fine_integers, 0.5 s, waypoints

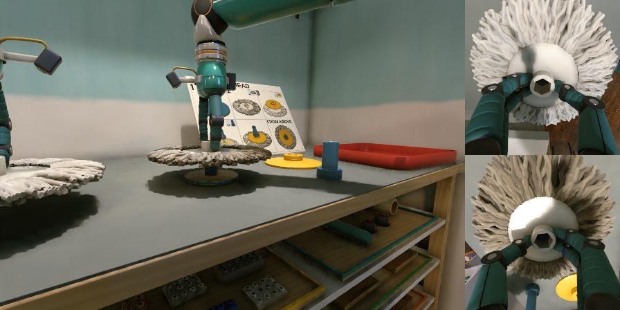R 556 -265 75, 0 0 -100, 95 -32 0, 28, tips 0 -23 145, 12 24 147, -12 21 146. L 524 46 71, 1 0 -100, -100 0 -1, 29, tips 0 24 145, 12 -23 147, -12 -20 146. Base. Camera 166 -52 113, 82 -55 -14, -56 -83 0
55578,-26460,7545,-25518,-18311,-16,2822,0,-2272,14506,1152,2391,14656,-1151,2129,14617,52425,4576,7089,-22132,22205,-34,2861,0,2423,14515,1152,-2255,14665,-1151,-2040,14640,0,0,0

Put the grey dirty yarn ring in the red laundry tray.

55581,-26498,12710,-25514,-18311,-8,1349,0,-34,13606,1151,445,14008,-1151,432,14016,52435,4605,11731,-22200,22267,-2,1383,0,68,13572,1151,-367,14054,-1152,-346,14055,0,0,0
